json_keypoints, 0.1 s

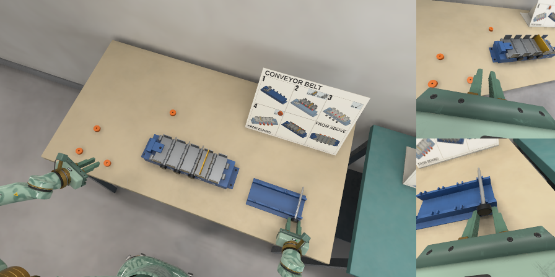R 556 -506 25, 82 -1 -57, -1 -100 1, 29. L 481 292 177, 72 -26 -64, -34 -94 0, 15. Base. Camera 326 -229 1219, 35 13 -93, 34 -94 0
{"right": {"points": [458.0, -504.3, 93.8, 556.5, -481.3, 24.8, 556.1, -530.1, 25.2]}, "left": {"points": [394.0, 323.6, 253.8, 474.7, 275.4, 177.3, 486.9, 308.6, 177.3]}, "base": [0.0, 0.0, 0.000]}

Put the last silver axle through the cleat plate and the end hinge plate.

{"right": {"points": [458.1, -503.2, 95.5, 556.4, -494.8, 26.4, 556.2, -514.8, 26.6]}, "left": {"points": [394.1, 323.7, 253.8, 474.8, 275.4, 177.2, 487.0, 308.6, 177.2]}, "base": [0.0, 0.1, 0.000]}
